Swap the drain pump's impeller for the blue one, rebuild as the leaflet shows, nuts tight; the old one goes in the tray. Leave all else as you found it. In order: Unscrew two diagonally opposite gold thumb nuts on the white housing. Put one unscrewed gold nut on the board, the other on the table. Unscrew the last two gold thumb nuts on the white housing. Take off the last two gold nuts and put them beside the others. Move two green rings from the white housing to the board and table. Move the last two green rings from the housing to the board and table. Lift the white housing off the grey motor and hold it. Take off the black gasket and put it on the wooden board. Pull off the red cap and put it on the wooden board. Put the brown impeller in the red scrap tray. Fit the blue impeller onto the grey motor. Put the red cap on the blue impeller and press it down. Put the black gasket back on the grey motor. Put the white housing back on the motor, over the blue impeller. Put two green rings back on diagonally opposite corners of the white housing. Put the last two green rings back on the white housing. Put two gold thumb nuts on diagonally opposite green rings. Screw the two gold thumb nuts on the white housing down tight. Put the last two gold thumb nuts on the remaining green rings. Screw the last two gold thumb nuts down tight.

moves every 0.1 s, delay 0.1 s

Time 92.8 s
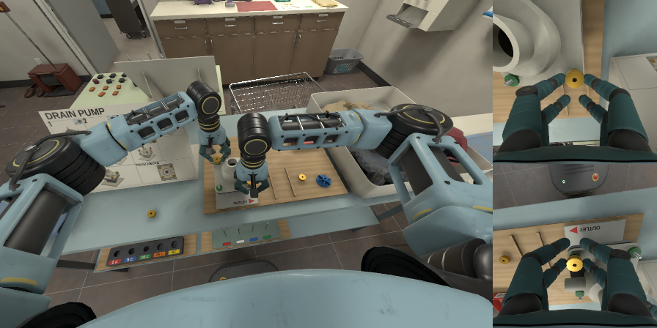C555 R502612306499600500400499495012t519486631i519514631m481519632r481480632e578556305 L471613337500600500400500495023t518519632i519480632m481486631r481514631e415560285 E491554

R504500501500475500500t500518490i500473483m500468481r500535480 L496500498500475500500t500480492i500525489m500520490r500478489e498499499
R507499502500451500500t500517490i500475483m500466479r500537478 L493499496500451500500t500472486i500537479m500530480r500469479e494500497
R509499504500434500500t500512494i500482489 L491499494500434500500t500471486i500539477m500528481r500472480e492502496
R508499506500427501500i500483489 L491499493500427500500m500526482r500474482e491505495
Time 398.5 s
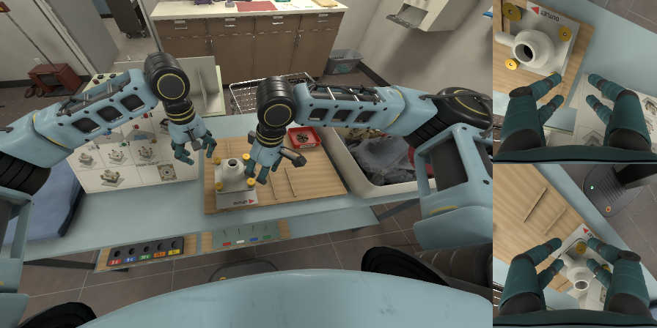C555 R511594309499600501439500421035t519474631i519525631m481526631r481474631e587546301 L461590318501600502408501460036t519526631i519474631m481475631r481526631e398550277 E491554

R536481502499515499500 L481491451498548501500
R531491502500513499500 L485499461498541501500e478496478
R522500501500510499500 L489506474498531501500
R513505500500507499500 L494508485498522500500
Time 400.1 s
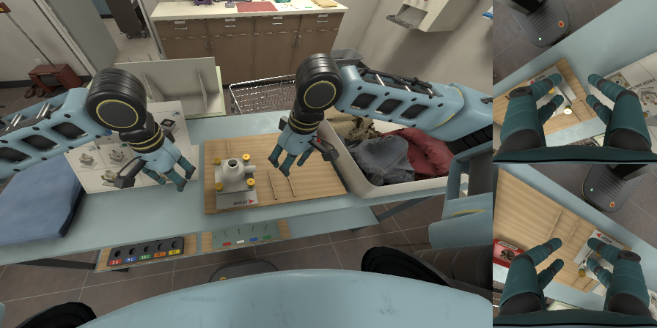C555 R526588310500600500422500437035t519474631i519525631m481526631r481474631e600544293 L452588298500600500407500536036t519526631i519474631m481475631r481526631e385549265 E491554

hold
hold
hold
hold
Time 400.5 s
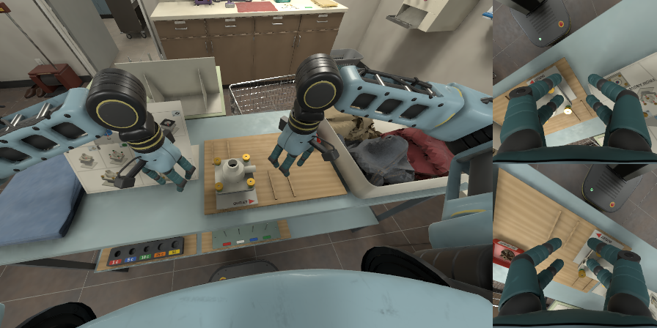C555 R526588310500600500422500437035t519474631i519525631m481526631r481474631e600544293 L452588298500600500407500536036t519526631i519474631m481475631r481526631e385549265 E491554

done
